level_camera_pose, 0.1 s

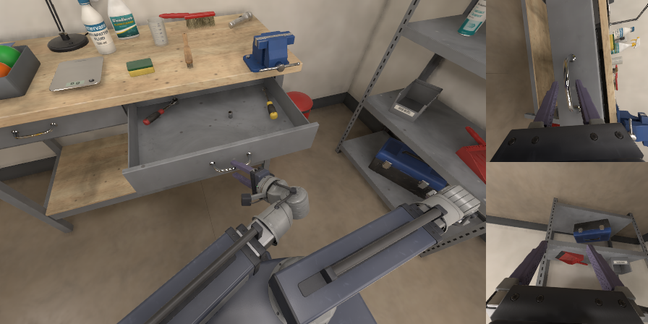R 646 637 300, 59 77 27, -41 0 91, 80. L -24 546 397, -62 38 69, -11 -91 40, 34. Camera 1348, 0 79 62, 100 0 0
R661659325559577527459500591080 L494636349438538569489409540034

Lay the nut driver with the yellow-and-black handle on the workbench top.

R662659325 L498634345437534570491408537034
